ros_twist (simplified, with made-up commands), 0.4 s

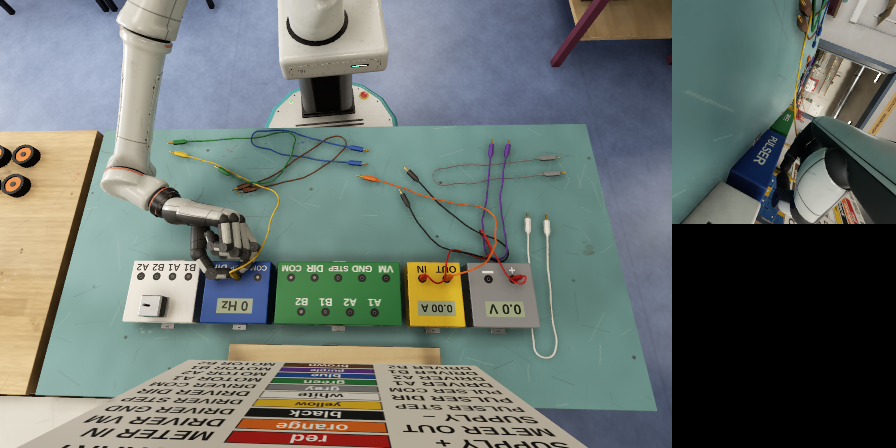R 755 -209 70, 93 24 -28, -25 97 -2, 0, tips 25 54 156, 26 78 158, 9 63 92, -14 60 82, -31 58 74. Base. Camera 896 23 774, -32 -2 -95, 7 100 -5

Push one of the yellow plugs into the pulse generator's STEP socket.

twist: {linear: {x: -0.007, y: -0.001, z: 0.000}, angular: {x: 0.00, y: 0.00, z: 0.00}}
gripper: {position: 0.002}
thumb: {thumb_x: 0.000, thumb_y: -0.021, thumb_z: 0.001}
index: {index_x: -0.001, index_y: 0.025, index_z: 0.001}
middle: {middle_x: 0.000, middle_y: -0.007, middle_z: 0.018}
ring: {ring_x: 0.000, ring_y: -0.006, ring_z: 0.025}
little: {little_x: 0.000, little_y: -0.007, little_z: 0.014}
cmd_vel: {linear: {x: 0.000, y: 0.000}, angular: {z: 0.000}}
